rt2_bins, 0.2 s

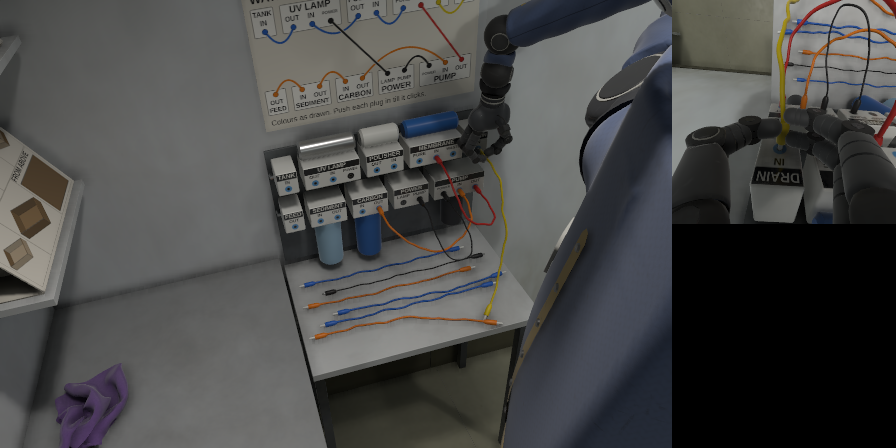R 398 -881 1061, 9 -11 -99, 77 64 0, 2, tips 0 -14 159, 15 8 162, -15 12 161. Base. Camera 152 473 1883, 38 -70 -61, -91 -41 -9

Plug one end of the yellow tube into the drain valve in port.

0 129 127 128 128 128 128 255 128 131 126 128 125 126 128 126 127 128 128 128
